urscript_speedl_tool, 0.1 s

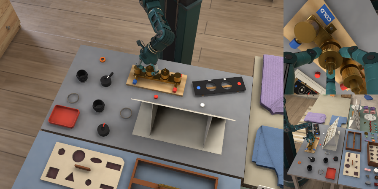R -1 1243 917, -1 100 0, 100 1 9, 38, tips 0 -28 152, 24 14 152, -23 13 152. Base. Camera 1321, -3 85 53, 100 3 0

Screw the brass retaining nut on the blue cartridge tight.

speedl(in_tool([0.004, -0.002, -0.004, 0.01, 0.02, 0.25]), a=5)
rq_move(215)
set_thumb([0.000, 0.000, 0.000])
set_index([0.000, 0.000, 0.000])
set_middle([0.000, 0.000, 0.000])
set_base([0.000, 0.000, 0.00])
